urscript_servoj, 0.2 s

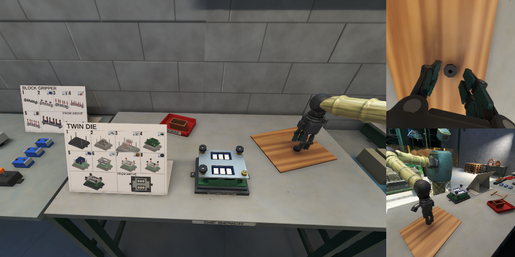R joints 118 61 44 86 -75 -70 -70, 768 -569 68, 0 0 -100, -100 5 0, 51. Torso joints 638. Base. Camera 136 -2 659, 79 -1 -62, -1 -100 0
servoj([2.0652, 1.0725, 0.7630, 1.5084, -1.3093, -1.2303, -1.2247])
rq_move(140)
set_torso([0.638])
set_base([0.000, 0.000, 0.0000])

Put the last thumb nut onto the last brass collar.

servoj([2.0412, 1.0654, 0.7531, 1.5055, -1.3103, -1.1963, -1.2228])
rq_move(146)
set_base([0.000, 0.000, -0.0002])
